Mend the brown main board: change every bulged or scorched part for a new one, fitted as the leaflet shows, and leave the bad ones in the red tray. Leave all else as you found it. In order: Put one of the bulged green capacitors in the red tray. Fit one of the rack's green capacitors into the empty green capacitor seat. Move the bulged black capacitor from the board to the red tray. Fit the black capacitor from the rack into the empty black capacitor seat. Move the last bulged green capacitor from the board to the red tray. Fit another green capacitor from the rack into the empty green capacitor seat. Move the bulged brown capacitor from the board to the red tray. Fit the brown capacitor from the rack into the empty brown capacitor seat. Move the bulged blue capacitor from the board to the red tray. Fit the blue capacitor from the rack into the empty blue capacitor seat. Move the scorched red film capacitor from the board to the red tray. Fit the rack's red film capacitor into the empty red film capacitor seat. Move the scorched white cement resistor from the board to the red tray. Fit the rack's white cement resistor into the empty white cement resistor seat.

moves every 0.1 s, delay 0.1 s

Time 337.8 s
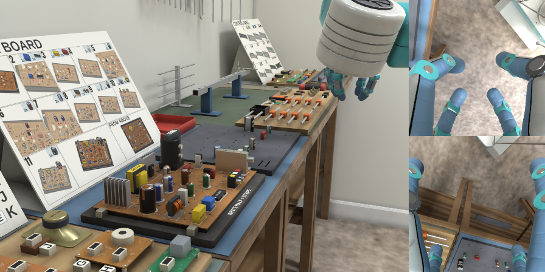C516 R625523512500600500427500432126t500427623i572500623m500572623r428500623e662489570 L569541470500600500573500568043t500533623i524500624m500476624r476500624e549509404

Lt500488500i496500500m500504500r504500500 B501500510
Lt500496498i490500496m500510496r510500496 B502500525
Lt500499500i498500500m500502500r502500500 B503501540
L501499498t500494498i492500497m500508497r508500497 B504502550
R500499499 L500499499t500484493i482500489m500518489r519500489 B505504559
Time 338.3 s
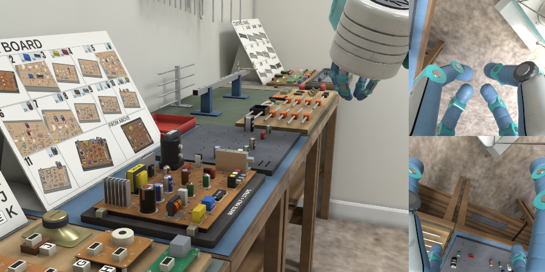C516 R623522509500600500432500427126t500427623i572500623m500572623r428500623e655489570 L569541463500600500568500573021t500520622i514500622m500486621r486500622e554509396

Lt500500501i502500501m500497501r497500501 B506505566
Lt500504503i508500504m500492504 B506507567
Lr490500505 B506510565
L500499499 B506512562
B504515555
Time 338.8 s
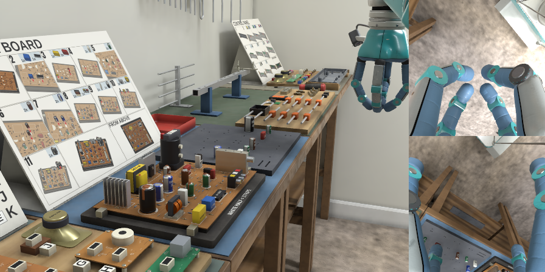C516 R613523496500600500453500412126t500427623i572500623m500572623r428500623e629489563 L573541438500600500547500588018t500516623i515500622m500485622r485500622e576509369

L500498500 B503517546
B502519539
B502521529
B501522519
B500523505
